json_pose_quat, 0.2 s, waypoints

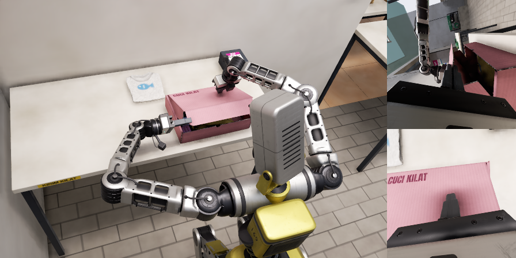R 601 -28 140, 33 6 -94, 18 -98 0, 0. L 438 168 161, 5 -100 -1, 45 3 -89, 2. Base. Camera -400 495 1196, 59 -25 -77, -28 -95 9
{"right": {"position": [0.601, -0.028, 0.140], "rotation": [0.015, -0.981, -0.090, -0.172], "gripper": 0.000}, "left": {"position": [0.438, 0.168, 0.161], "rotation": [0.179, 0.147, 0.695, -0.681], "gripper": 0.002}, "base": [0.000, 0.000, 0.000]}

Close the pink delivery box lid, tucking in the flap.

{"right": {"position": [0.601, -0.028, 0.139], "rotation": [0.015, -0.981, -0.090, -0.171]}, "left": {"position": [0.441, 0.168, 0.156], "rotation": [0.233, 0.198, 0.680, -0.666], "gripper": 0.000}}
